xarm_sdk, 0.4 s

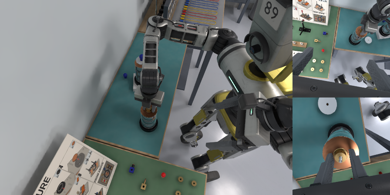R 417 -60 168, 0 0 -100, -85 52 0, 31. L 291 170 426, 50 -32 -80, -54 -84 0, 110. Base. Camera 511 325 867, -11 -53 -84, -98 21 -1
right.set_servo_cartesian([417.5, -60.3, 167.9, 180.0, 0.2, -121.6])
right.set_gripper_position(239)
left.set_servo_cartesian([291.4, 169.7, 425.9, 179.9, -36.4, -32.6])
left.set_gripper_position(850)
base.move(0.0, 0.0, 0.0)

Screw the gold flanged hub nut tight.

right.set_servo_cartesian([417.5, -60.3, 167.8, 180.0, 0.2, -122.1])
right.set_gripper_position(0)
left.set_servo_cartesian([291.4, 169.7, 425.9, 180.0, -36.3, -32.5])
base.move(-0.1, 0.0, 0.0)
